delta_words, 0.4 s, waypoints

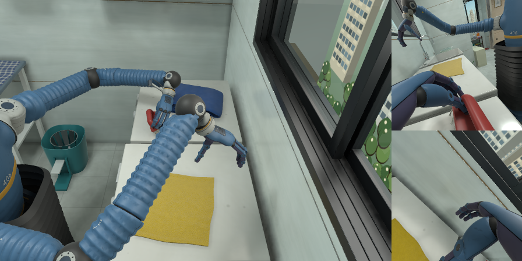R 105 717 740, 0 100 0, 100 0 4, 116, tips 15 -27 139, 23 111 142, 6 111 142, -11 111 137. L -161 925 1187, -42 87 -26, -21 18 96, 14, tips 15 -27 144, 23 -58 142, 6 -56 141, -11 -62 138. Camera 996, 3 63 78, 100 -4 0

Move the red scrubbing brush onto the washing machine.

R right 0 tipaway 0 L left 6 down 3 away 1 tipnear 5 ccw 1 tipleft 17 close 14t502484499i498511495m500502500r500504499
